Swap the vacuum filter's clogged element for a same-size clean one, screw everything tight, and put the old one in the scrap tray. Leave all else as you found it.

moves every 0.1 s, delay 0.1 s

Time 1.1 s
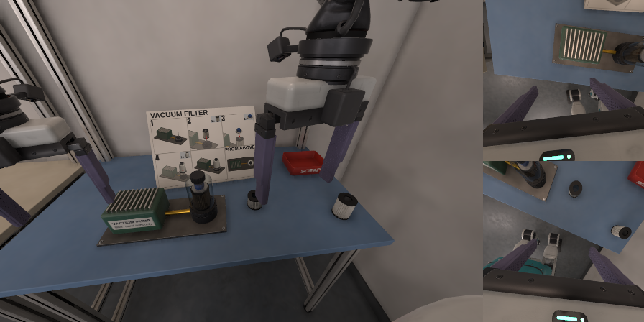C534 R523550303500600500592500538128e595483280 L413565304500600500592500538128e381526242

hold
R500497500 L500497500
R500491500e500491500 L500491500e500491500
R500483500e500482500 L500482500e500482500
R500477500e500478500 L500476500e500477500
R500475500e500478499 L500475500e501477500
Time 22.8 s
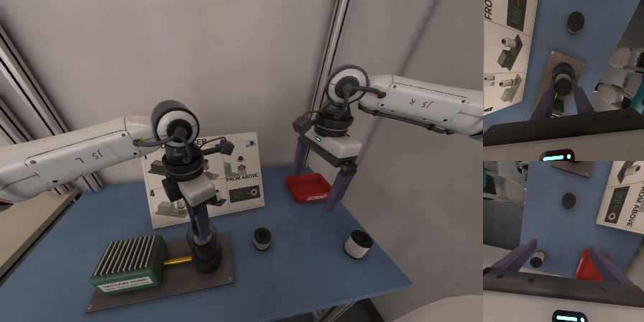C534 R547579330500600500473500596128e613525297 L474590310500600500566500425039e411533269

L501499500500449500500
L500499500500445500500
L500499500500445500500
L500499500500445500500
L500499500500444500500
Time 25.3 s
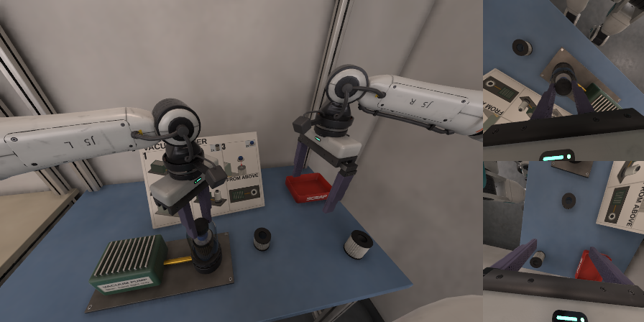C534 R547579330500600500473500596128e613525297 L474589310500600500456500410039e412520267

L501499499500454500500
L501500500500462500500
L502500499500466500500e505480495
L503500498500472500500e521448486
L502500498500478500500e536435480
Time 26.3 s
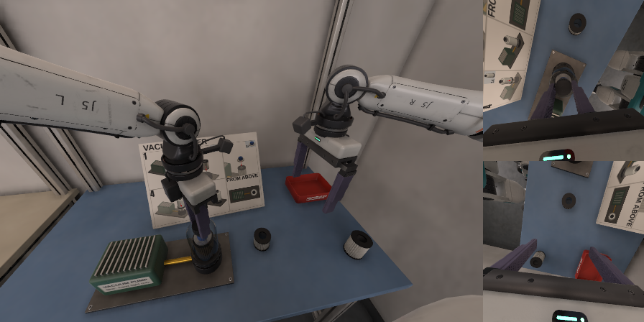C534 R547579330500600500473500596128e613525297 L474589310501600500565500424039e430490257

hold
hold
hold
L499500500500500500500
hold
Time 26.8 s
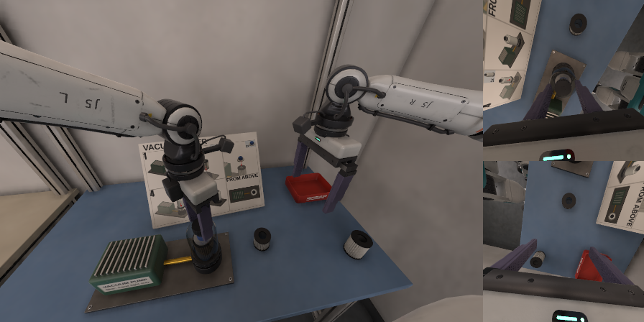C534 R547579330500600500473500596128e613525297 L474589310500600500566500425056e431490257

hold
hold
L500500500500515500500
L500500500500531500500
L500500500500543500500
L500500500500551500500
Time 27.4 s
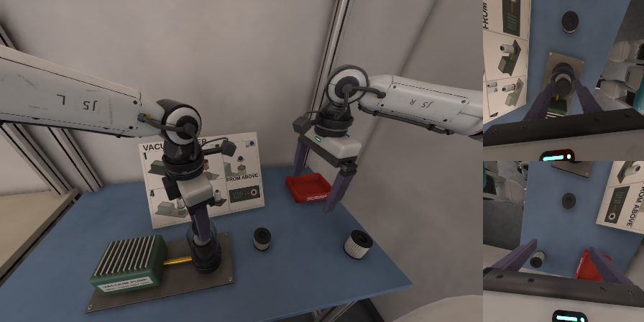C534 R547579330500600500473500596128e613525297 L474589310500600500547500412056e429491258

L500500500500554500500
L500500501500555500500
L500500500500555500500
L500500500500555500500
L500501500500555500500
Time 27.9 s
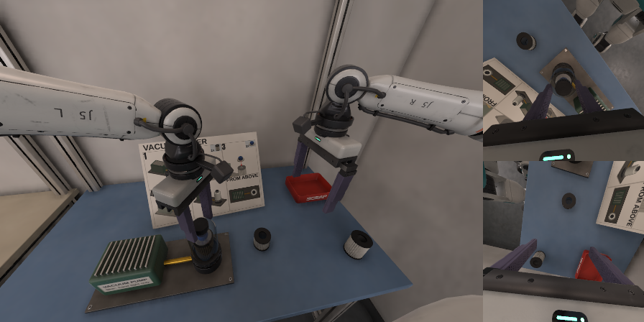C534 R547579330500600500473500596128e613525297 L474589310500600500452500413056e422499261

L500500500500555499500
L500500500500556499500e492511503
L500500500500556500500
L500500500500555500500
L500500500500555500500
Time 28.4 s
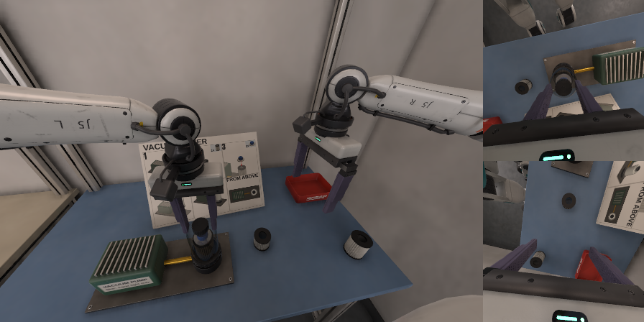C534 R547579330500600500473500596128e613525297 L474589310500600500400500498056e417506264

L500500500500555500500
L500500500500555500500
L500500500500555499500
L500501500500555500500e497508502
L500501500500555500500
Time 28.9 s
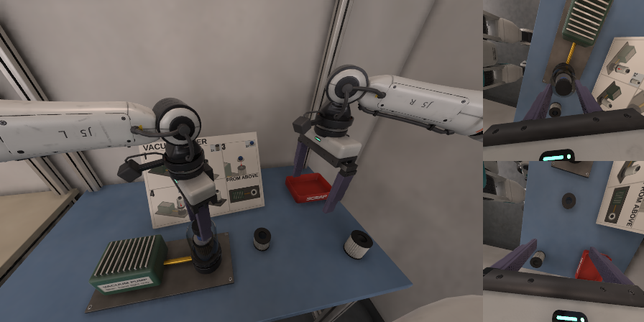C534 R547579330500600500473500596128e613525297 L474589310500600500448500585056e414514266

L501500500500556500500
L500500500500555500500
L499500500500555500500
L500500500500555500500
L500500500500556500500e499505501
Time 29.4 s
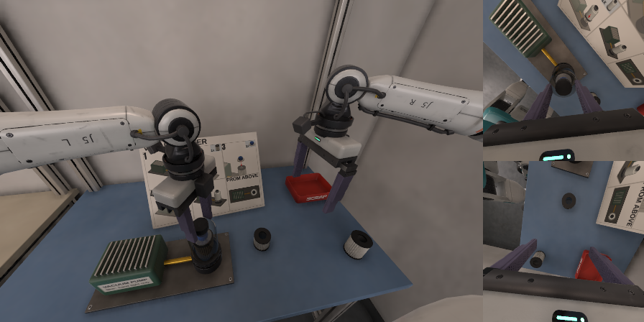C534 R547579330500600500473500596128e613525297 L474589310500600500547500588056e412519267

L500500500500556500500
L500500500500555500500
L500500500500555500500
L500500500500555500500
L500500500500555500500
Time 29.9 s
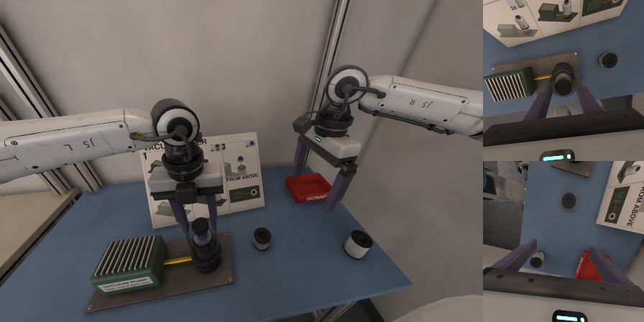C534 R547579330500600500473500596128e613525297 L474589310500600500600500503056e411523268

L501500500500554500500
L500500500500546501500
L500500500500536500460e500515503
L500500500500521500460e500524504
L499501500500508500460e500522503
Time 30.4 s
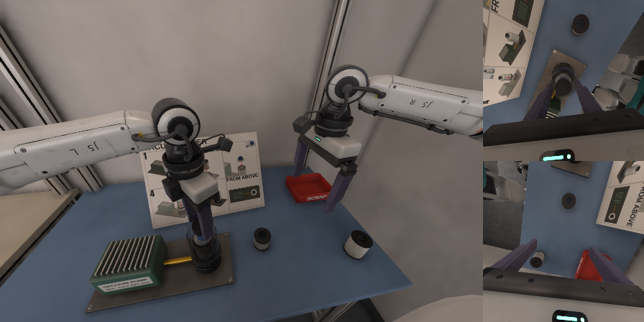C534 R547579330500600500473500596128e613525297 L474589310500600500565500424056e411529269

hold
hold
L500500500500500500460
hold
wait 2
L501500500500485500500
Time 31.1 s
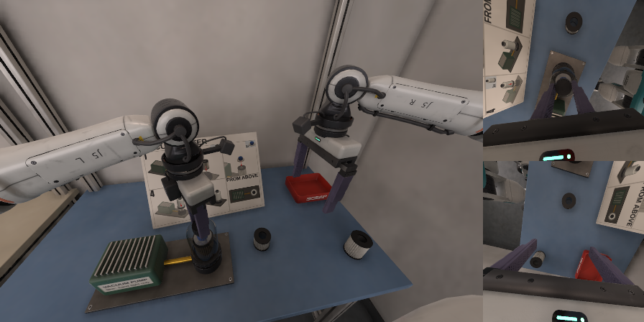C534 R547579330500600500473500596128e613525297 L474589310500600500559500419039e411534269

L501500500500469500500
L501500500500457501500
L501500500500449501500
L500500500500445501500
L500500500500445501500
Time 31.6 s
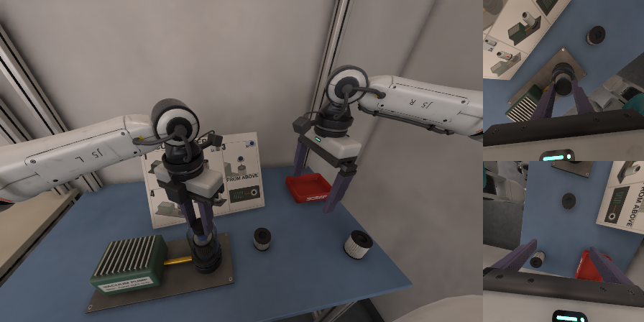C534 R547579330500600500473500596128e613525297 L474589310500600500594500467039e411533269

L500500500500445501500
L500500500500444501500
L500500500500444501500
L500500500499445501500
L500500500499445500500
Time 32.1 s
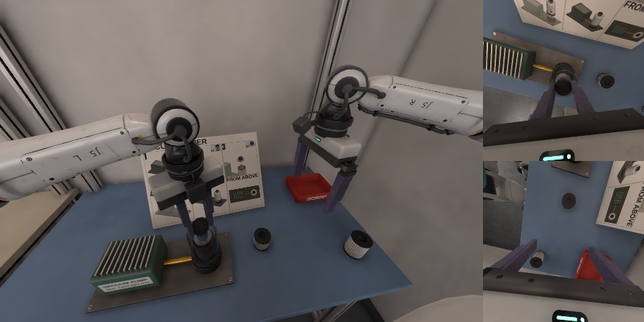C534 R547579330500600500473500596128e613525297 L474589310500600501576499565039e411532269

L500500500499445500500
L500500500499444500500
L500500500499444500500
L500500499499445500500
L500500499499445500500
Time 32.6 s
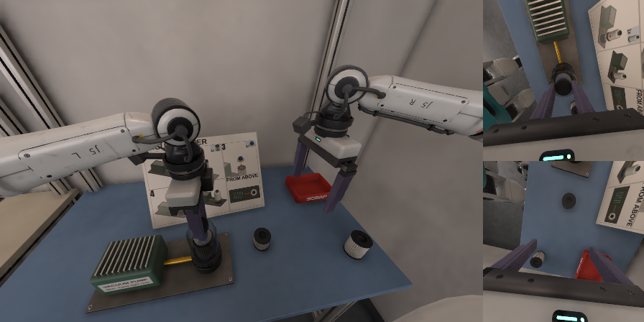C534 R547579330500600500473500596128e613525297 L474589310500600501482499598039e411529269

L500500499499444500500
L500500499499444500500
L500500499499445499500
L500500499499445499500
L500500499499445499500
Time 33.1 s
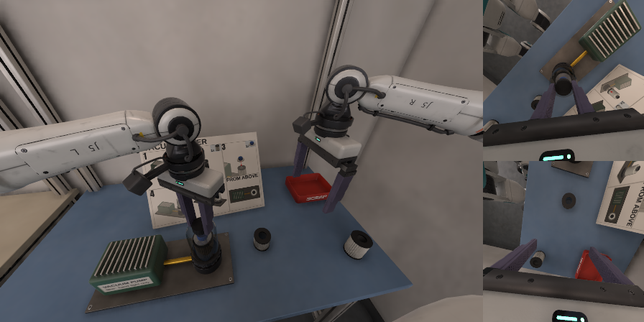C534 R547579330500600500473500596128e613525297 L474589310499600500406499534039e412527268

L500500499500445499500
L500500499500444499500
L501500499500444499500
L501500499500445499500
L501500499500445499500
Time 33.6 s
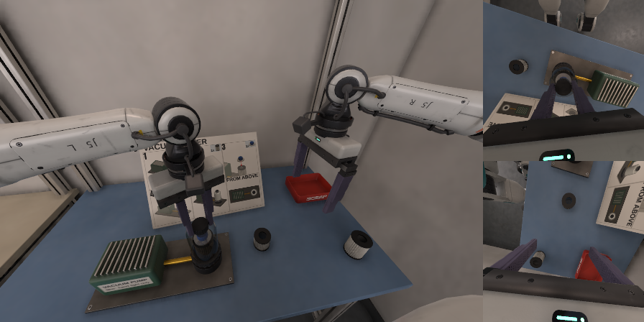C534 R547579330500600500473500596128e613525297 L474589310500600500423500436039e412524268

L501500499500445499500
L501500499500447500500e501489497
L501500499500457500500
L501500500500467500500
L501500500500473500500
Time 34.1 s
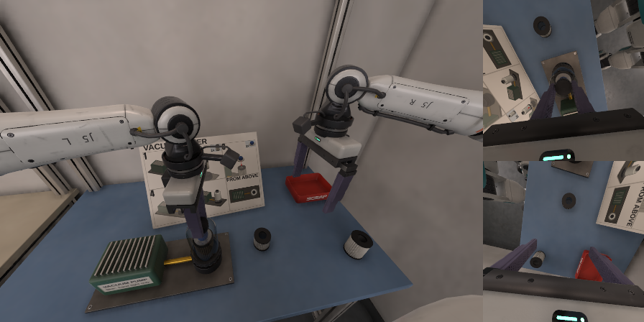C534 R547579330500600500473500596128e613525297 L474589310500600500509500400039e412519267

L502500499500475500500e507475494
L502501498500477500500e524442484
L502501498500479500500e537432478
L501501499500480501500e544444479
R500500500 L500500500500482501500e541461483
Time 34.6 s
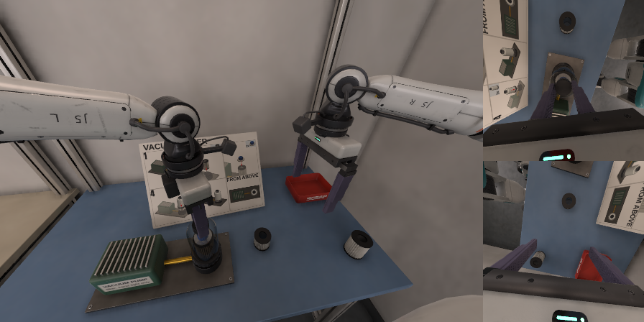C534 R547579330500600500473500596128e613525297 L474588310501600500553500415039e421499261

L500498500500490500500e527478489
L500497500500497500500
hold
hold
hold
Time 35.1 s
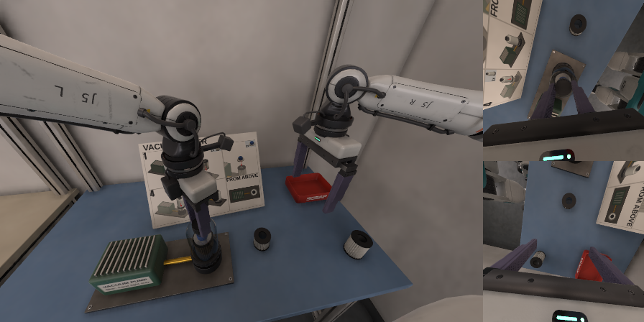C534 R547579330500600500473500596128e613525297 L474588310500600500566500425039e432488256

hold
L500498501
L500493500
L500486500500502500500
L500474500500507500500
L500464500500513500500
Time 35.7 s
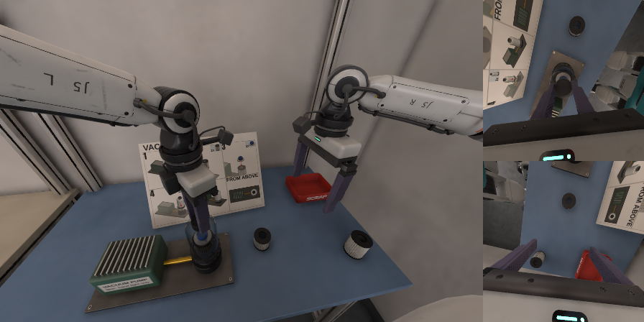C534 R547579330500600500473500596128e613525297 L474583310500600500564500423039e432488255

L500459500500516500500
L500459500500517500500
L500466500500515500500
L500476500500511500500
L500488500
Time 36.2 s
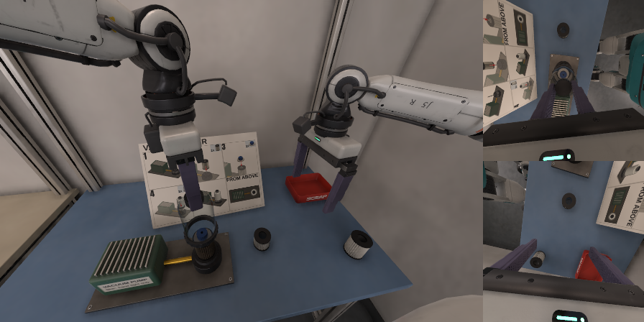C534 R547579330500600500473500596128e613525297 L474563310501600500540500408039e429484251

L500496500
hold
hold
R490501497500502500472 L488500498500499500500
R478502494500504500500 L474500496500497500500
R465503490500505500500 L459500493500494500500
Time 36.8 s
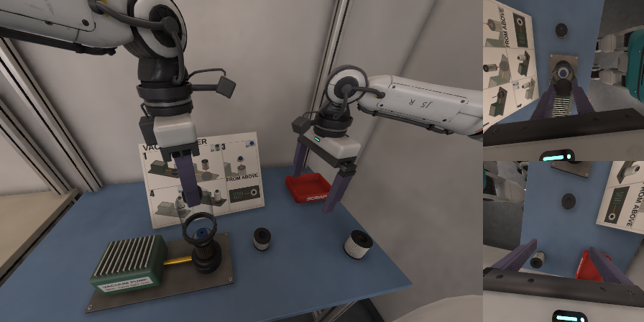C534 R545580330500600500474500597128e611525298 L472561309500600500538500408039e427484249

R456504488500507500500 L449500491500492500500
R452504487500508500500 L445500491500492500500e470497478
R453504487500508501500 L447500491499492501500
R461504488500507501500e469486514 L455499491499493501500
R468503491500506501500e473485509 L464499493500495501500
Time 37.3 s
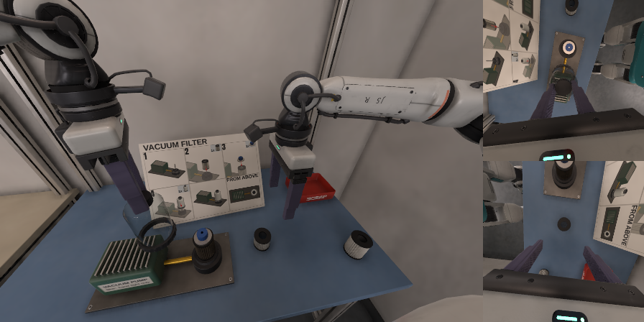C534 R523582324501600500487500599100e596517309 L446562305501600500551500414039e412483239

R469502491499505501500e471469500 L467500494500495501500
R464503489499505501500e458441486 L461500494500494500500
R458502488500507501500e443430475 L451499492500493500500e470514484
R455502488501509500500e436441471 L445499490500492500500e466518482
R454504488501509500500e434458471 L444500490500492500500e468521483
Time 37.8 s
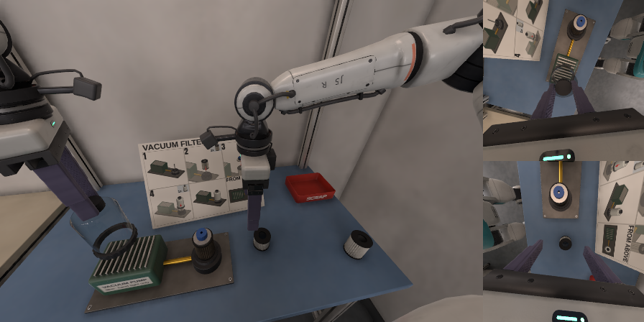C534 R503583318500600499499501600100e573494306 L424561301500600500560500420039e399486230

R453504488500508501500e436472472 L446501491500492501500e470523484
R452504487500508501500e440483473 L448502491500492501500e475522486
R459504488500507501500e451491477 L453507492499493501500e479521488
R469503491500505501500e466496483 L461515493499494501500e482521491
R483501495e482499490 L473526496500496501500
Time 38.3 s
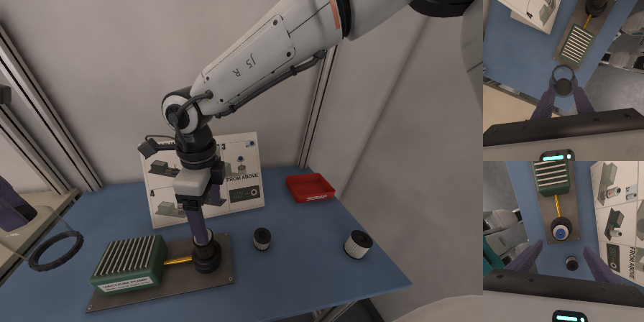C534 R478586311501600500515500599100e540480291 L395563296501600500571500430039e384498222

R494501498500501501500 L483536498500498500500e486523496
L491545499500499500500e486525499
L497552499
L500546499
L500534500
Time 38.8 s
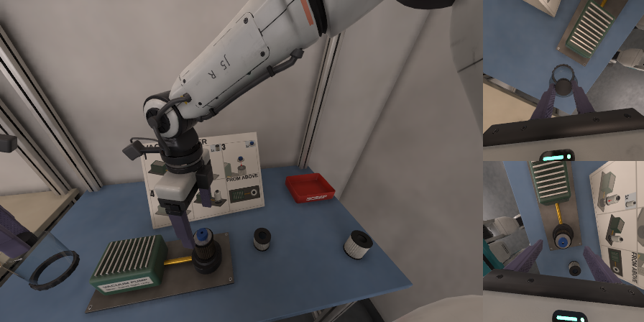C534 R474586310500600500517500598100e534480289 L386584295500600500574500433039e377510221

L500519501
L501508500
hold
hold
R500507499500500500460
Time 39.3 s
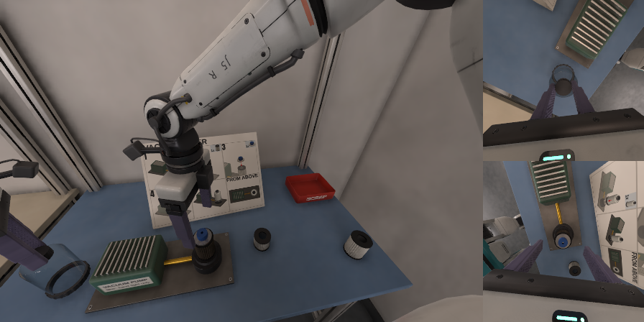C534 R474586310500600500517500599100e535480289 L386595295500600500574500433039e376514222

R500516499500500500460 L500499500
R501524499500500500460
R501526500e488507502
R500519500500500500460e489505500
R500510500500500500460
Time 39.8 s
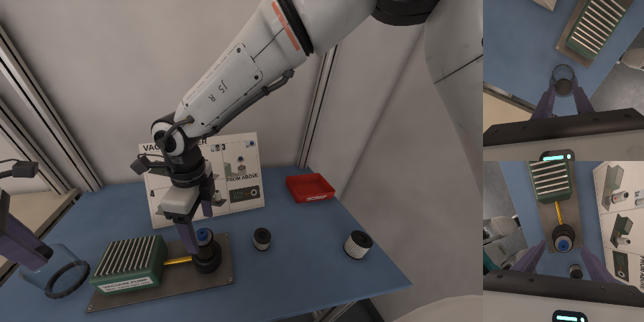C534 R474595310500600500517500599077e531482290 L386594295500600500574500433039e375514222

R500504500500500500460
R500501500500500500460
R500500500500500500460
R500499500500500500473
hold
